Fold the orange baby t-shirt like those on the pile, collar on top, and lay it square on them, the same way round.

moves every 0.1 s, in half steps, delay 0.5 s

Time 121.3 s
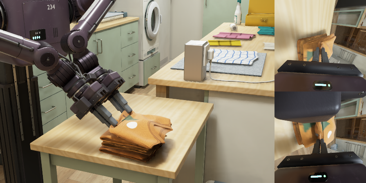C518 R479599482571568480563427474003e372515458 L488599505564568464563427474007e479498567

R493504507 L491506505
R491504505499500499500 L491504505497500497500
R491504505497500497500 L491506505
R493504507e490516498 L491506505499500499500
R493504507500500497500e489520497 L491506505500500497500
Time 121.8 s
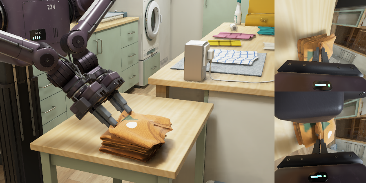C518 R478599482571567480562426474003e372516458 L488599505565568464562426473007e479499566

R491504505499500496500e489518497 L491506505500500497500
R491504505e490516498 L493506504497500497500
R494504505497500497500e496508501 L493506504497500497500
R494506505497500497500 L494506505499500496500
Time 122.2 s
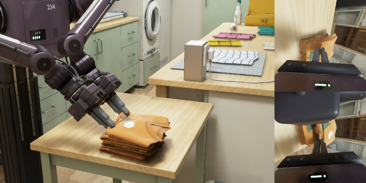C518 R476601483572566479561425474003e370518457 L486601506566566464561425474007e478500564

R494504505499500496500 L496504504
R496502504 L494504503
R496502504e493514498 L496504504499500499500
R500498503e503502500 L500498503500500500500
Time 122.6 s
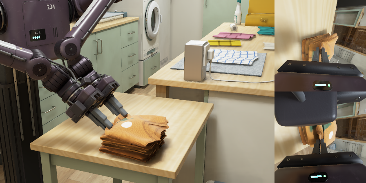C518 R475602484573564479560424475003e368521457 L484602506567564463559424475007e476502562

hold
hold
hold
hold
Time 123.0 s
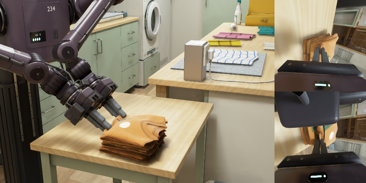C518 R474603484575563478558423475003e366523457 L484603507568563462558422476007e474503561

hold
R500496500500500500514 L501496501500500500508
R503492500500500500525 L501494501500500500521
R506488500 L504490502
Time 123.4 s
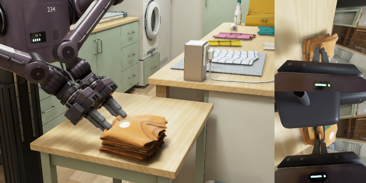C518 R474603484575563478558423475003e367522457 L484603506568563463558423475007e475503562

R507488499 L507488502
R506490500 L506490500
R501494501 L503494500
R498494504 L497496503
R491496505 L490496507
R486496508 L484496509
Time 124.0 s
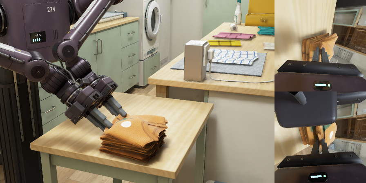C518 R475601484575563478558423475022e367521457 L485601506568563463558423475017e475502563

R481496509 L481496509
R478496512 L477496511
R476494512 L474494513
R474492513e469514499 L473492515e476486489
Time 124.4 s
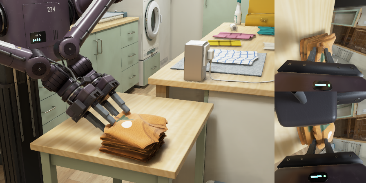C518 R475600484575563479558423475028e366521457 L485600506568563463558423475028e475502563

R473488512500500500504e467514500 L474488513500500500504e468474489
R476488509500500503500 L478486512500500503500e483478499
R483488505500500506509 L487488512503500506510e503484509
R487486501503500509500 L492488515503500509500e508480514
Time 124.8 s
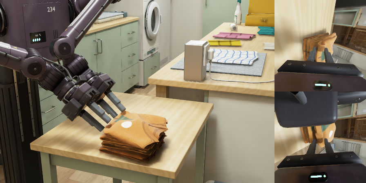C518 R471600485575563478558423475028e362521457 L480600508568563463558423475028e473502561

R486486500504500507506 L492486515503500509506e505474517
R482484498504500507500 L489484518503500509500e504472519
R478482494504500510507 L489482521504500510507e508472523
R479480492502500511500 L492482524504500510500e516476529
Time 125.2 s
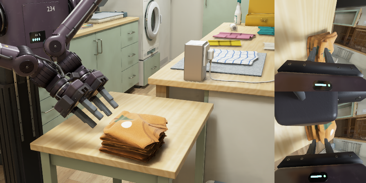C518 R465597487574564479559423475031e357522457 L475597510567564463559423475030e469497561

R482482489504500513509 L496482525504500510509e522478532
R486480485505500512500 L502480526505500512500e517470536
R488480484505500512510 L502480526504500513510e510462540
R488480481505500512500 L503480530501500513500e518468546
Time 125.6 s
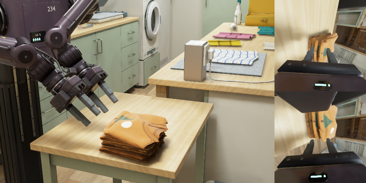C518 R462594486570569481564428473050e353519458 L473594513563570465564428473050e470490565

R489478477507500510510 L504480534502500514510
R488480473508500512500 L507480534502500514500
R487482471508500512509 L510480534501500513509
R488480470507500510500 L511482536501500513500
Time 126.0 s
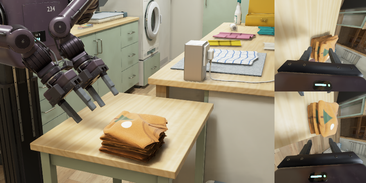C518 R458590483564575483570435471066e350516458 L473590518556576467570435471066e474483573

R487480468507500510509 L513482537501500513509
R487482468507500510500 L516482537502500511500
R487482468507498510507 L516484537502500511507
R487484468505498509500 L514486536502500511500e520500566
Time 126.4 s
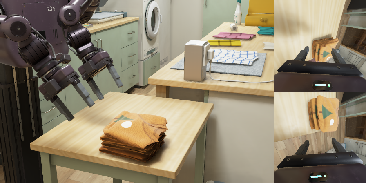C518 R455586477557581488575443467086e347514459 L474586525548582468576443470086e481479586

R485486470505500509506 L516486535501500510506e516500564
R487488471504502507500 L515486530500500508500
R491488476503500506500 L513488526501500507500
R495492486501500504500 L509494516
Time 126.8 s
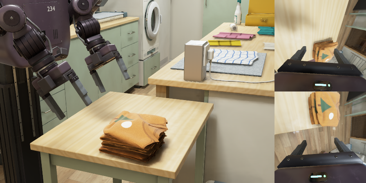C518 R452582469550586493579451464104e345514460 L477582533540586469581451469104e488478602

hold
hold
L499498501
hold
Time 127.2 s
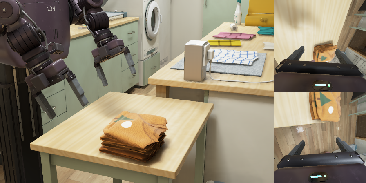C518 R449580462545589497582457463110e344513460 L481579539534589470585457468110e492479615

hold
R501498504
hold
hold
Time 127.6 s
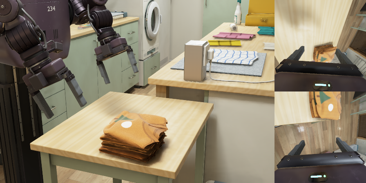C518 R449579461544590497583458463110e345512460 L482579540533590470585458468110e492479616

hold
R517502501500500503494e530482494 L513502493503500503493e509500492
R534504498501500507486 L527504483504500504485e513504491
R545506496500498508500 L538506476504500507500e512510489
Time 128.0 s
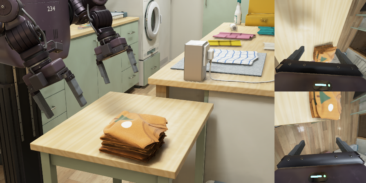C518 R449579461544590497583458463110e345512460 L482579540533590470585458468110e492479616

R545506496500498508479 L538508476505500509480e509514489
R545506496501500510500 L536506474507500507500
R545506496501500510490 L538508473507500507490
R548508496501500510500 L539510472507498507500
R548512496500500511489 L541512470507498507489
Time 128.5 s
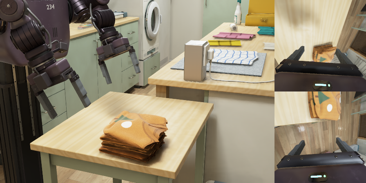C518 R454580460541591497584461462100e354508459 L485580537531591472586461467099e494480614

R548514496500500511500 L539514472505500509500
R547514497500500511489 L538514473507500510488
R542514499500500511500 L535514473508500509500e497514459
R538518500501498513488 L531516474508500509488
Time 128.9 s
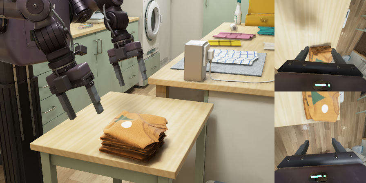C518 R465582459534594499587468463077e370505459 L495582531525594477588468465076e495483610

R535518500501498513500 L525516477508498509500e503528459
R531518501500500514489 L523518481508498509489e507538461
R525518504500500514500 L518520484507500510500e503534459
R520518506500500511500 L512520486507500510500e497526459
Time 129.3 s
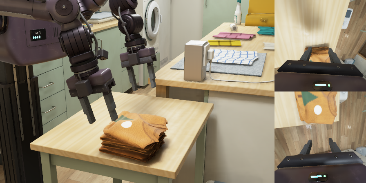C518 R476585457525597499590477463054e387505463 L503585524518597483591477464053e496486603

R514520506500500508500 L508520488507500507500
R510520505501500507500 L503520489503500506500
R508520506503500506500 L502522490503500506500
R508522509501500504503 L505524490501500504503
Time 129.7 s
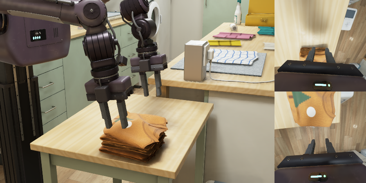C518 R484590457514599500592487463031e403507471 L509590518511599490592486464030e496492595

R505524506501500504500 L503522492501500504500
R504524504501500504500 L500522494501500504500
R503522506500500503496 L500522494501500504500e502534482
R501522507500500503500 L500522497501500504503e503536483
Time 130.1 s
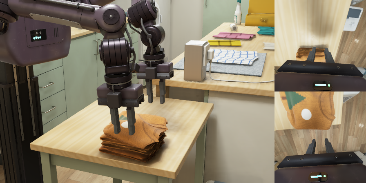C518 R488595458507600501593494463031e412510477 L511595515504600494593494463030e496497589

R500518506503500503500 L499520499501498501495
R497516508503500503507 L497516500501500501500
R496508507 L497510503
L499500501500500500505
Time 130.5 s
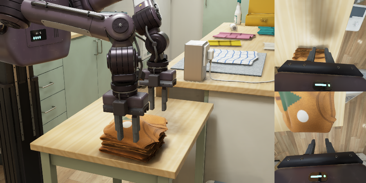C518 R490600458504600502593498463034e417514481 L512600513501600496593498463030e496502585

hold
hold
hold
hold
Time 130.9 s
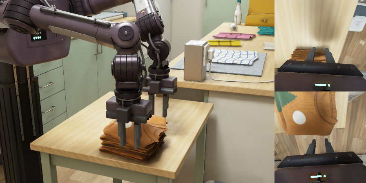C518 R491604459501600504593500463030e421517484 L512605513498600497593500463028e496505583

hold
hold
R491500503
R489500502
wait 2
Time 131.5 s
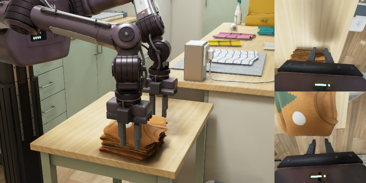C518 R491604459501600504593500463030e421517484 L512604512499600497593500463028e496505583

hold
L499500501
R497500506 L496500498
R497502508 L494498497
R497502511 L494498497
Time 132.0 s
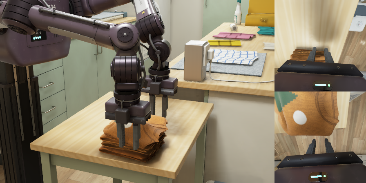C518 R490605459501600504593500463030e420517483 L512604512499600497593500463028e496505583

R498502513 L496498496
R498502513 L495498494
R498502513 L495500494
R498500513 L495500494
R500498514 L495498494
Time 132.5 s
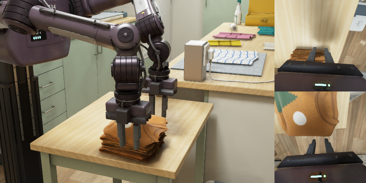C518 R490605460501600504593500463030e420517483 L512604512499600497593500463028e496506582

R500498514 L495498494
R498498513 L495498494
R500498511 L496498493
R501498513 L496498493
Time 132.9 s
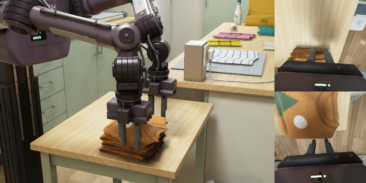C518 R491606462501600504593500463030e420517483 L511605510499600497593500463028e495506581

R500500514 L495498494
R498500513 L496498496
R498498513 L496498496
R500498514 L496500496
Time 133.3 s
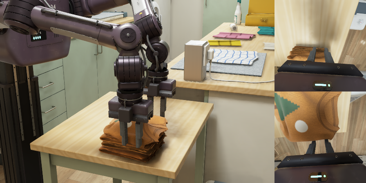C518 R492606465501600504593500463030e420517484 L510604508498600497593500463028e494507579

R500500514 L494500497
R500500511 L494498497
hold
L497498500
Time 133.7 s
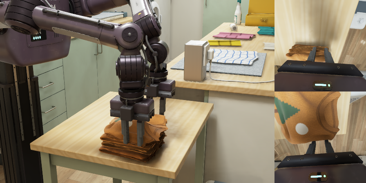C518 R493606467501600504593500463030e421517484 L510604506499600497593500463028e493507577

hold
R496498504
hold
hold
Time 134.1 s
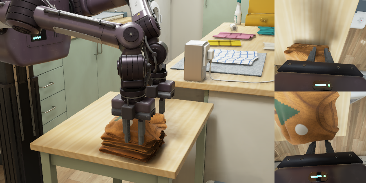C518 R493606469501600504593500463030e421517485 L509604505499600497593500463028e492507576

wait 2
R494500500 L500498506
R493500496 L501498507
R493498496 L503498509
R493498496 L501498510
R490498493 L501498513
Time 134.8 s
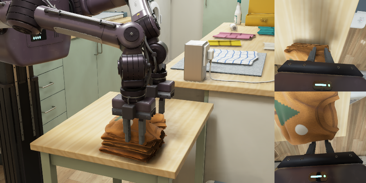C518 R493605469501600504593500463030e421517485 L509604505499600497593500463028e492507576

R490498493 L501498513
R492496491 L504496513
R490496490 L502496514
R490496490 L501496516
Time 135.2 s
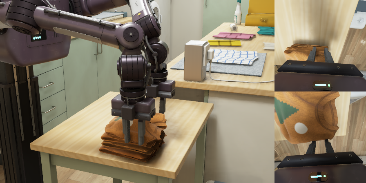C518 R493606467501600504593500463030e421517485 L510604506499600497593500463028e493507577

R489496488499500499510 L502496517499500499511
R486494488497500497500 L501494518497500497500
R485488490497500494521 L499488520497500494523
R482480489496500490500 L495482521497500491500
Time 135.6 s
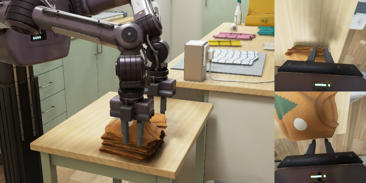C518 R492605465501600504593500463030e421517484 L511604509499600497593500463028e494506580

R476474489496500490525 L492476524496500490531
R472472491497500491500 L486474526496500490500
R472472493496500490510 L486470526496500490513
R469472493496500490500e451480471 L485470528497500491500
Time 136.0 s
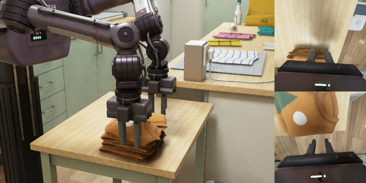C518 R490604462504600502593497463037e417516480 L512603512501600495593497463030e497504585

R469470493499500490508 L485472528495498491508e502476528
R469470493500500489500 L483474529492498491500
R466472493499500487507 L481472529492500491507
R466472496499502487500 L478472529492500491500
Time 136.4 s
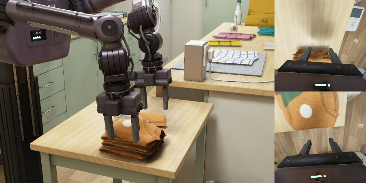C518 R485598459511599499593489464072e405511471 L509597517509599492592489463072e499499593

R466470496500502489507 L475472529492498491507
R463470496500500489500 L473474530492498491500
R462472497500500489506 L473474530492498491506
R463472499500502489500 L473474530493498493500
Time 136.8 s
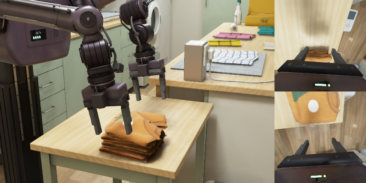C518 R478592457520598498591480464087e391507464 L506591523516598487592481465087e500494601

R466472499502502490505 L474476527493500493505
R468474497502500490500 L474476525493500493500e495486524
R469474499500500492505 L475476526495500494505e494484522
R467478500500500492500 L477478525495498494500e495488521
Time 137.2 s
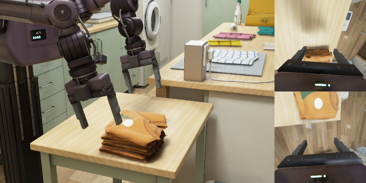C518 R470586456529596498589472463100e376506460 L500585530523595481590472468100e500491610

R472480502499500493500 L479482522495498494500e495492515
R483488502 L487490512
L494496505
hold
